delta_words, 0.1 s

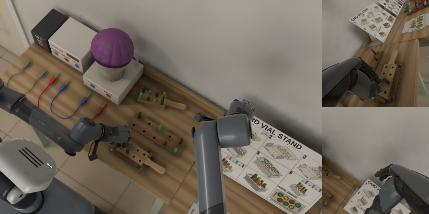R 284 972 396, 0 100 0, 53 0 85, 96, tips 17 -13 122, 29 106 123, 6 107 125, -18 107 121. L -26 1358 450, 7 100 0, -96 7 -28, 2, tips 17 -38 123, 24 -56 125, 6 -57 124, -14 -42 57. Camera 1439, 8 91 41, 100 -9 0

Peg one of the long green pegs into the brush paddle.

L down 7 close 2t503477490i499513494m500512494r500500500
